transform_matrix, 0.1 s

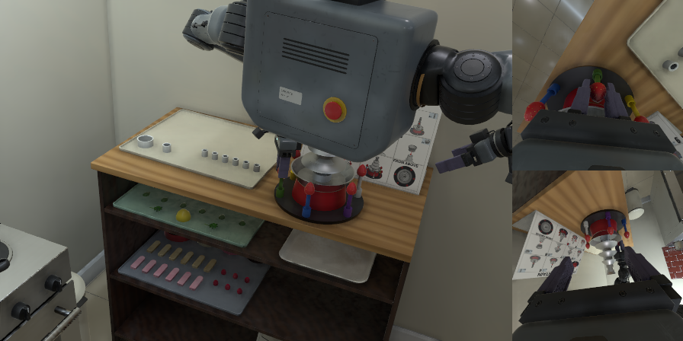R 376 -182 269, 7 76 -64, -100 9 0, 94. L 295 262 101, 0 0 -100, 74 67 0, 29. Base. Camera -896 -429 861, 73 48 -49, 58 -81 7
right matrix: -0.053 -0.996 0.070 0.376 -0.641 0.088 0.763 -0.182 -0.766 -0.005 -0.643 0.269; gripper: 0.094
left matrix: -0.669 0.744 -0.003 0.295 0.744 0.669 0.001 0.262 0.003 -0.001 -1.000 0.101; gripper: 0.029
base: 0.000 0.000 0.000

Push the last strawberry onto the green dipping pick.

right matrix: -0.053 -0.996 0.070 0.376 -0.640 0.088 0.763 -0.182 -0.766 -0.005 -0.643 0.269
left matrix: -0.669 0.743 0.000 0.294 0.743 0.669 0.001 0.262 0.001 0.001 -1.000 0.101; gripper: 0.052
